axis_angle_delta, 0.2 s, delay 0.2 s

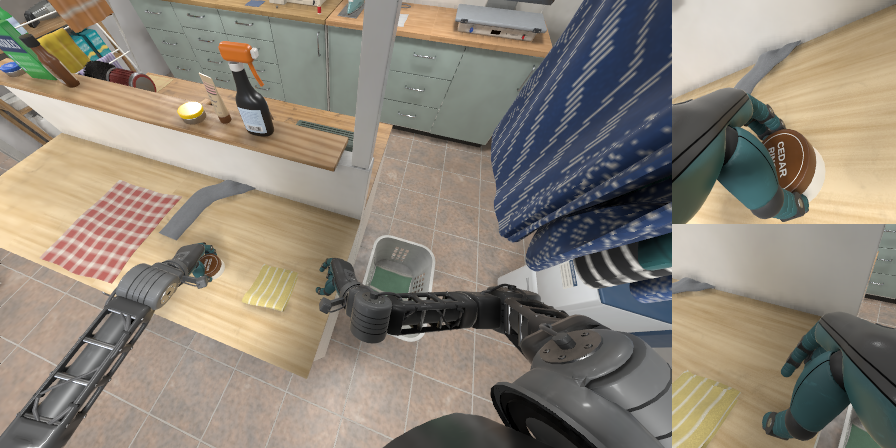R 387 -90 110, 33 45 -83, 77 -63 -4, 27, tips 15 18 124, 15 76 125, 7 43 75, -10 40 66. L 595 172 86, 1 1 -100, -94 34 0, 60, tips 15 -12 124, 24 -86 126, 6 -86 125, -11 -43 56. Base. Camera 217 -34 722, 42 -26 -87, -52 -86 0

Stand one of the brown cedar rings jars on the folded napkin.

right position: 0.0 0.0 0.0; rotation: -0.93 0.06 -0.38 0.3; gripper: 2.7; thumb: 0.0 0.0 0.0; index: 0.0 0.1 0.0; middle: 0.0 0.0 0.0; ring: 0.0 0.0 0.0
left position: -6.5 -6.7 -0.2; rotation: -0.96 0.26 0.13 0.4; gripper: 4.5; thumb: 0.1 -2.9 -0.6; index: -0.1 1.4 -0.1; middle: 0.0 1.6 -0.3; ring: 0.0 0.1 0.1
base: 0.0 0.0 0.0
